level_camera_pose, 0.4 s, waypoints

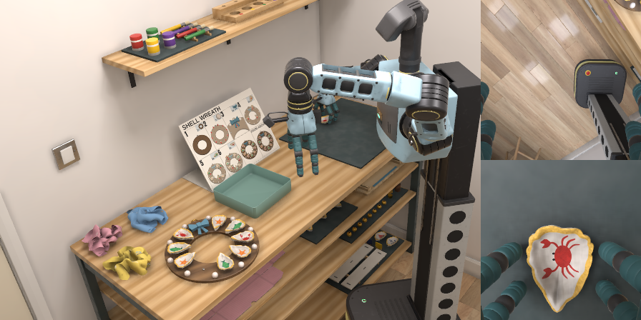R 285 1208 2268, 0 100 0, -60 0 80, 61, tips 19 -39 131, 19 38 131, -19 39 131, -19 -38 131. L 83 717 1150, 0 100 0, -9 0 100, 112, tips 19 66 131, 19 -66 131, -19 -66 131, -19 66 131. Base. Camera 1242, -5 53 85, 99 10 0
R571802817500600500440500580061t500500500i500500500m500500500r500500500 L521679537500600500491500600112t500500500i500500500m500500500r500500500 B500500500

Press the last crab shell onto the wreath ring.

R571803817500600500440500580039t500512500i500488500m500488500r500512500
